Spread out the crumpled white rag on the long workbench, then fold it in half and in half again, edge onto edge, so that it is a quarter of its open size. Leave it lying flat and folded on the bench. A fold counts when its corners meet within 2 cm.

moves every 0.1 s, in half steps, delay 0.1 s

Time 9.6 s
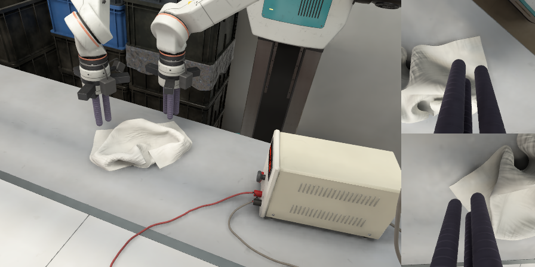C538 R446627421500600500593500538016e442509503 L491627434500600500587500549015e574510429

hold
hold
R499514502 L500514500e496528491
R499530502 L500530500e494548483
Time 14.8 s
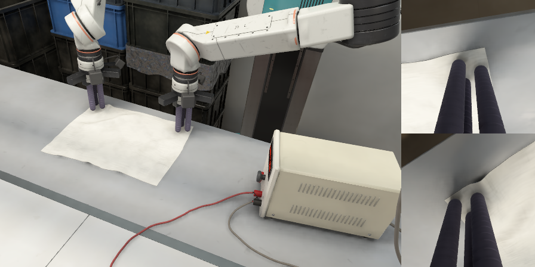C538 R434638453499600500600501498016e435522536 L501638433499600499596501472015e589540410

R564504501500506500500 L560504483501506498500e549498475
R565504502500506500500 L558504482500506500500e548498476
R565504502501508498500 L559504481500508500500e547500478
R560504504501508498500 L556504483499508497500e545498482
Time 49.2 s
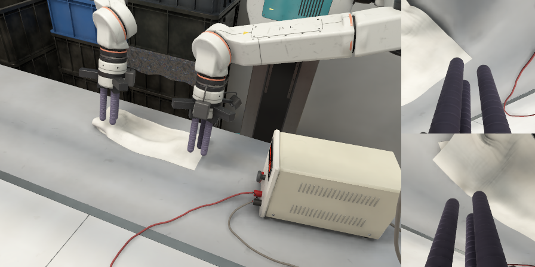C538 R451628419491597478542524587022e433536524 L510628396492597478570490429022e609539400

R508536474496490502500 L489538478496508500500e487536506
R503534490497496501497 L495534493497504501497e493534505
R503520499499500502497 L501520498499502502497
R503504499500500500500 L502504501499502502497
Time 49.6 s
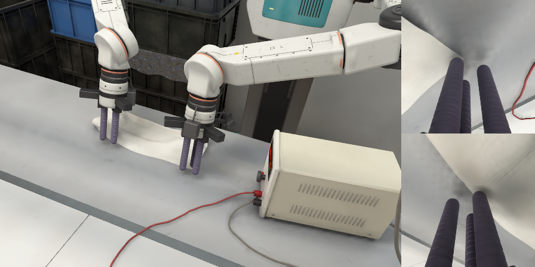C538 R453637412491597476534526590022e434537515 L507637390491597476564487424022e607546401

L501504498500500500500
hold
hold
hold
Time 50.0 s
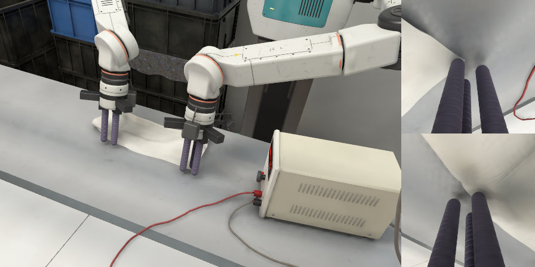C538 R453637412491597476534526591019e434537514 L506637390491597476564487424018e606546401

R508504523 L511504522
R515504543 L518504542
R518504554500500500503 L521504556500500500503e511498497
R519504552e496508539 L521504556500500500503e508504498
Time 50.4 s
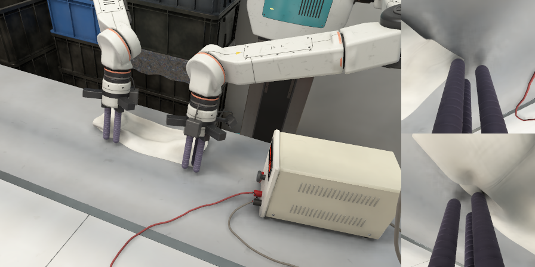C538 R454637416491597476534526590019e433537518 L508637394491597476564487424018e607545401

R519504552e496514544 L520506555
R519504552 L521506553
R517504551 L521506556
R517504551 L521506553
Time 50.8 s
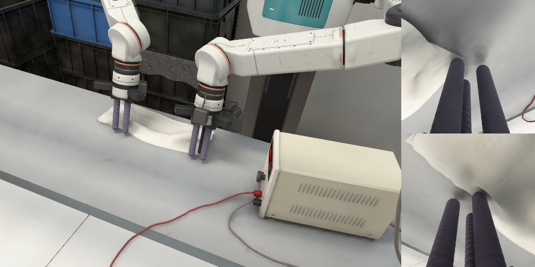C538 R458637427491597476534526590021e433539528 L512637405490596476564487424020e609544400

R518504554 L520506555e500500500
R519504552 L521506556e497502501
R519504552 L521506556e495496502
R518504549 L520506550e495498502
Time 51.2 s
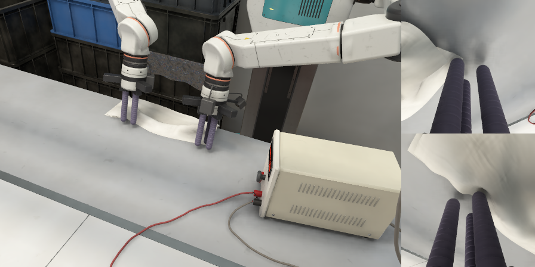C538 R461637437491597476534526590021e433540538 L516637416490596476564487424020e609542400

R512504532 L514506533
L508506514
hold
hold
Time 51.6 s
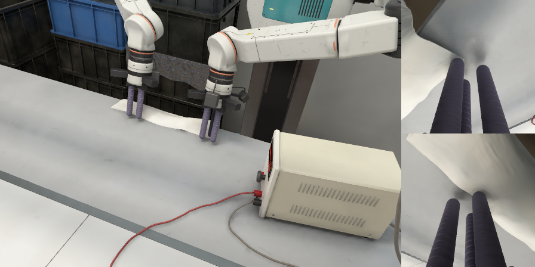C538 R464637444491597476534526590021e434542544 L518637423490596476564487424020e608540400

hold
hold
hold
hold
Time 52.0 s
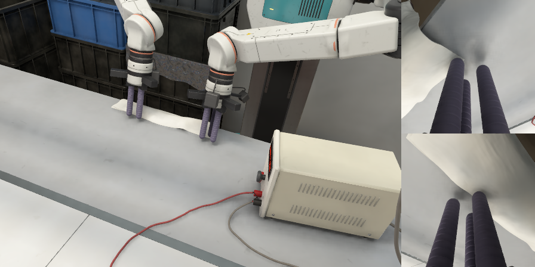C538 R464637444491597476534526591021e434542544 L518637423490597476564487424020e608540400

hold
hold
hold
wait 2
R506504515 L507506516
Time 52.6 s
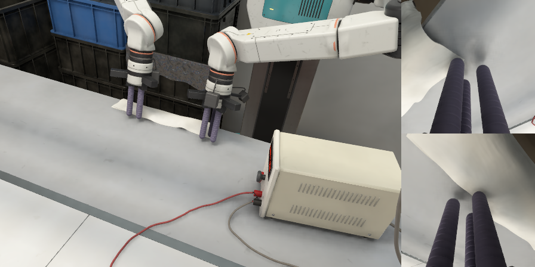C538 R464637444491597476534526591021e434542544 L518637423490597476564487424020e608540400

R510504527 L512506527
R512504532 L515506534
R511504529 L515506531e495506502
R508504518 L511506520
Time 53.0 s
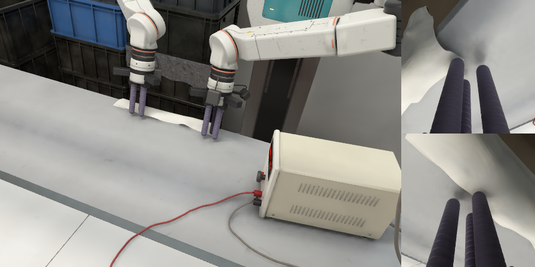C538 R465637447491597476534526590021e435542548 L520637427490597476564487424020e607539401

hold
hold
hold
hold
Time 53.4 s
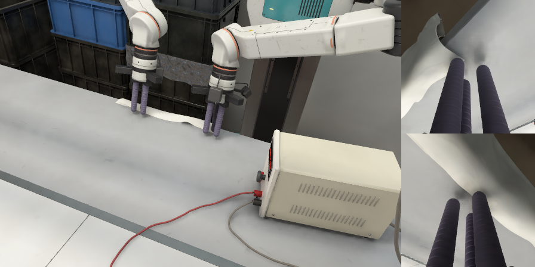C538 R466637449491597476534526591021e435543550 L520637429490597476564487424020e607540401

hold
hold
hold
hold
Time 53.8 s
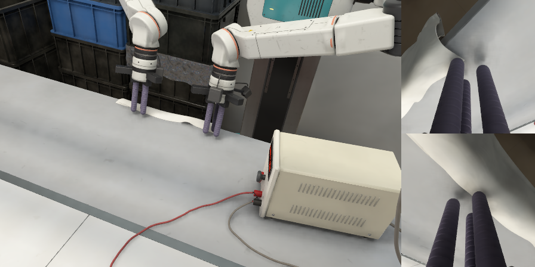C538 R466637449491597476534526591021e435543550 L520637429490597476564487424020e607540401

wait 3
R493504480 L496506479
R486504455 L486506455e508514498
R480504443 L482506442e505516498
R480504443 L485506441e505512498
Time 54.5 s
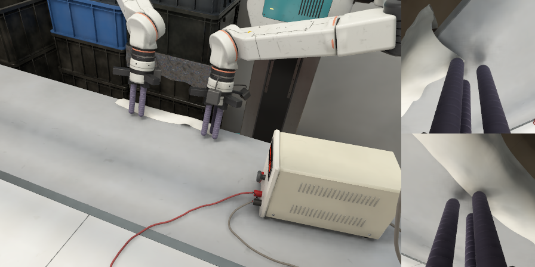C538 R464637445491597476534525591021e434542545 L519637425491597476564487424021e608540401

R481504444 L484506443e505514498
R481504444 L482506442e503514499
R480504445 L482506442e502514501
R480504445e502492448 L482506442e499514502
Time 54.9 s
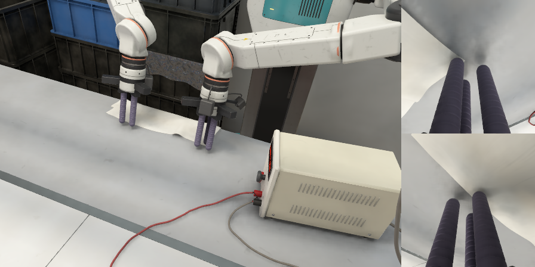C538 R460637433491597477534525591021e433539533 L514637413491597477564488424021e609542400

R480504443e504504449 L482506442e496514502
R482504446e504504452 L483506444e496516502
R481504444 L481506444e491516504
R481504448 L484506447e488516505
